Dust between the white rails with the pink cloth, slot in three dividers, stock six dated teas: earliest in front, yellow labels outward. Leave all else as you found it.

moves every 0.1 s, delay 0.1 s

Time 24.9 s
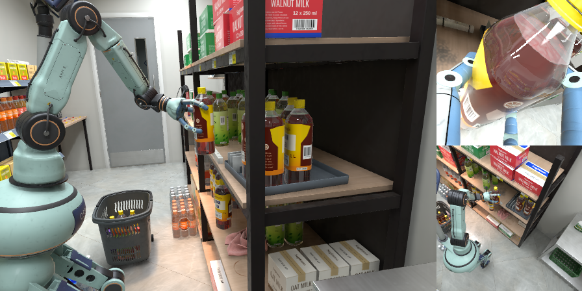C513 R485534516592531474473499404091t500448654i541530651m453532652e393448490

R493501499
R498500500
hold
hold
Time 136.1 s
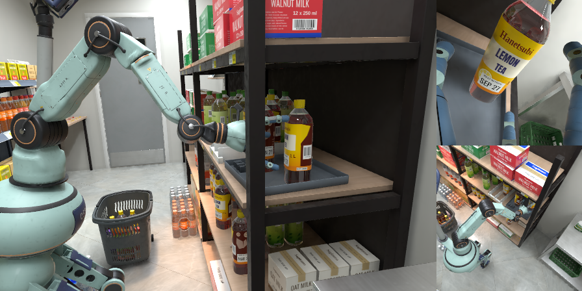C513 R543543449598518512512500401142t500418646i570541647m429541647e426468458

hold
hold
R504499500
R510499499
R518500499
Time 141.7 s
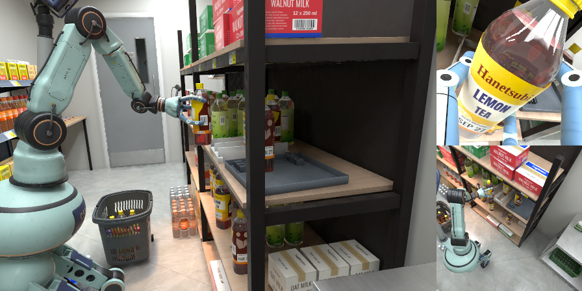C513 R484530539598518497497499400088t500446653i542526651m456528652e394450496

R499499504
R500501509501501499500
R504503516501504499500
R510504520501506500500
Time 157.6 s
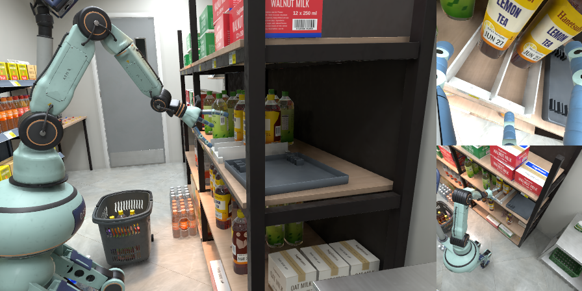C513 R495551540583553518521500402142t500418647i571541647m429541647e401452492

R470556478499515505500
R477559480499516504500
R484561481499516502500
R492563482500518501500
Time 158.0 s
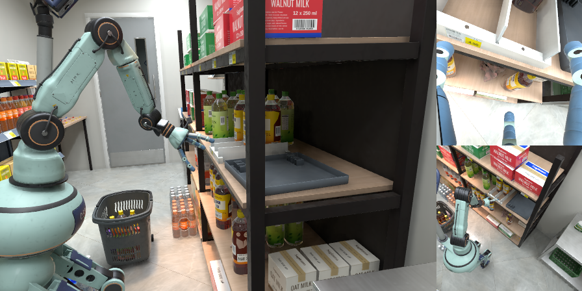C513 R482576530581559499499500400142t500418647i571541647m429541647e408460502

R498563483500519500500
R506562485499520499500
R513561485498520498500
R520560485498521496500
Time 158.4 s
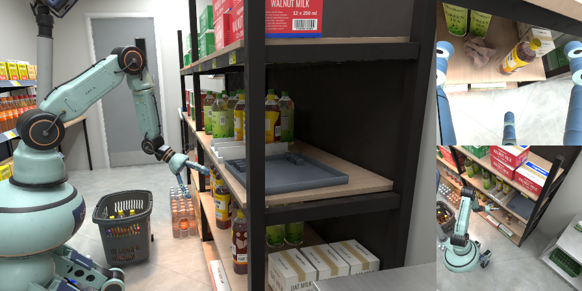C513 R481603521577559476471500404142t500418647i571541647m429541647e421482517

R525557486497522494500
R528552486496522494500
R531548487495521493500
R532541488494519493500
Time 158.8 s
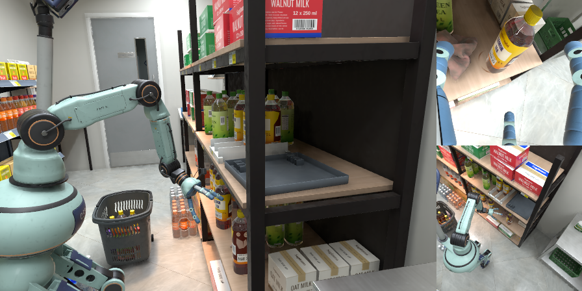C513 R491628514569552449441499419142t500418647i571541647m429541647e431513525

R530534490494517493500
R527527492494513493500
R524522493494511494500
R519516495495508495500
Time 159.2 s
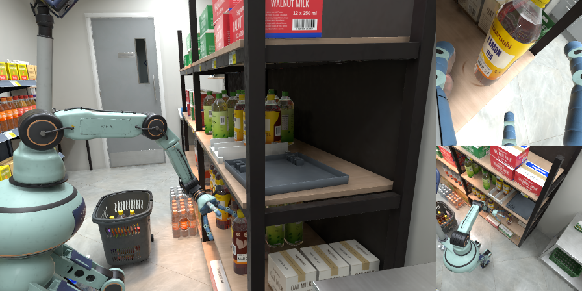C513 R503644509557539428421500438142t500418647i571541647m429541647e433545523

R514512497496506496500
R509506498497503498500
R506503499498501499500
R503501500499500499500
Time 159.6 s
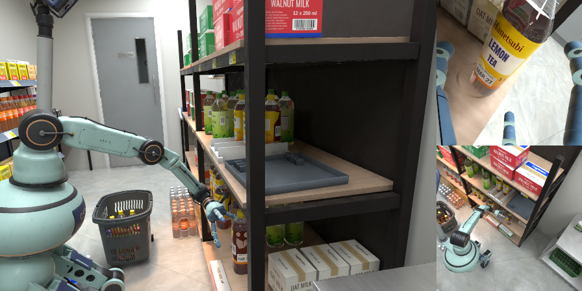C513 R508649506550532419415500447142t500418647i571541647m429541647e429567519

R501500500
hold
hold
R502500497
R504500492
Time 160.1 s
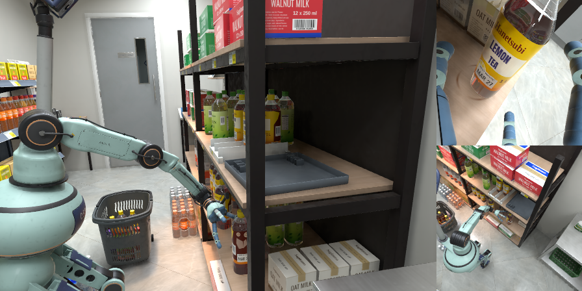C513 R509649506550531419415500447142t500418647i571541647m429541647e428570518

R507500485
R510500479
R513500476
R514500477
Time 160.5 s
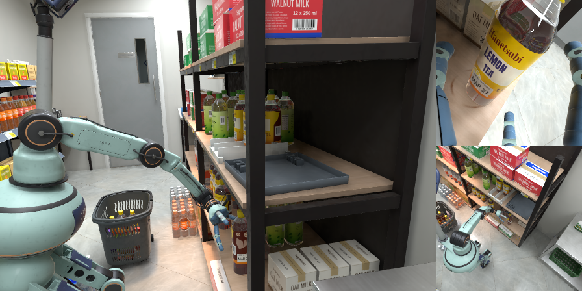C513 R512649500550531419415500447142t500418647i571541647m429541647e431568516

R512500480
R510500484
R507500489
R504500494
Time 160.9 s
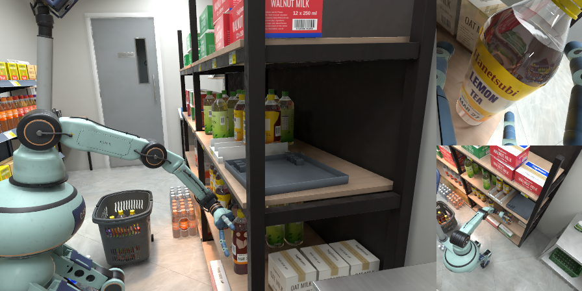C513 R517649491550531419415500447142t500418647i571541647m429541647e435567511

hold
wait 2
Rt500501499i498499499m504498500
Rt500518505i484491505m519489505
Rt500528508i481489506m519489506
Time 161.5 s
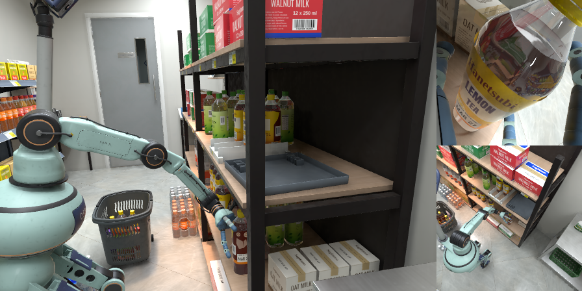C513 R518649490550531419415500447142t500418646i570541647m430540647e435567510

Rt500528506i481489504m519489504
Rt500528503i481489503m519489502
Rt500529500i481489501m519488501
Rt500528499i481489500m518487500
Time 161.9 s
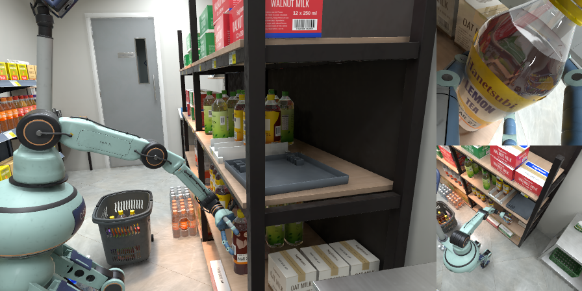C513 R518649490550531419415500447099t500446653i551530652m450531652e435567510

Rt500528498i482487500m516484500
Rt500530496i485485500
Rt500531496i488484501m514482500
Rt500532495i489484501m513482500
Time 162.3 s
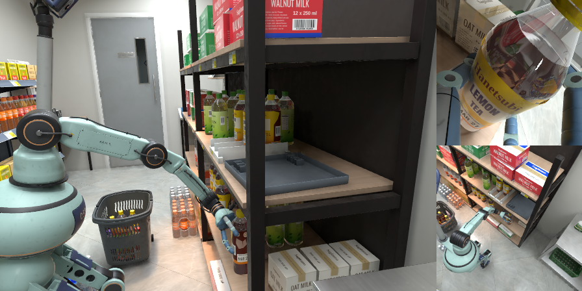C513 R518649490550531419415500447093t500451654i546533651m453532652e435567510

hold
hold
R499498499
R498495499
R494490499499498500500
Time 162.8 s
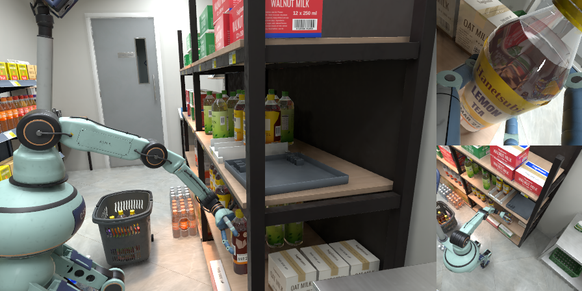C513 R518649490550531419415500447092t500454654i546535651m453533652e435566510

R488484500500496500500
R478480501500493499500
R469478502500491500500
R462475502500489500500
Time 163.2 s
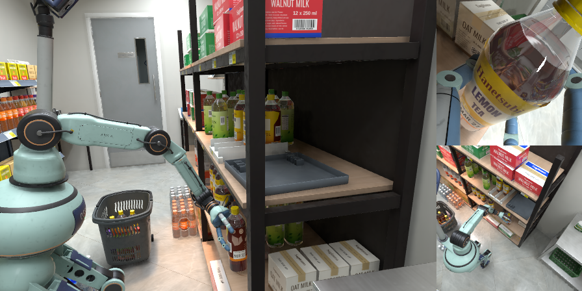C513 R513644490556531423419500442092t500454654i545536651m452533652e439552513

R458471502500488500500
R456466503500487500500
R456459506500485500500
R462450509500485500500
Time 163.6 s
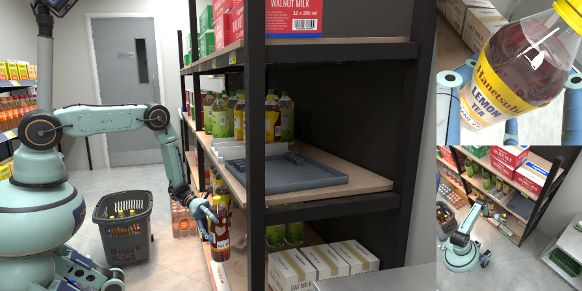C513 R495633491569531435432500427092t500454654i545536651m452533652e438529518

R470442511500486500500
R480437514500487499500
R488436517499488499500
R494435519499489499500
